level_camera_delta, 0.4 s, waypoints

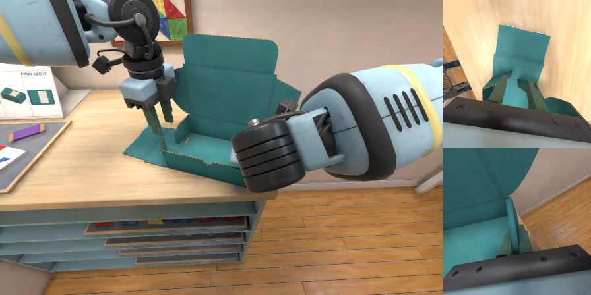R 95 307 273, 20 73 65, 96 0 -29, 9. L -140 257 330, 0 100 0, 32 0 95, 40. Base. Head -3 46. Camera 1184, 0 72 70, 100 0 0

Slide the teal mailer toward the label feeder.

R500505502503501498498 L489520506500499500500 B500500500
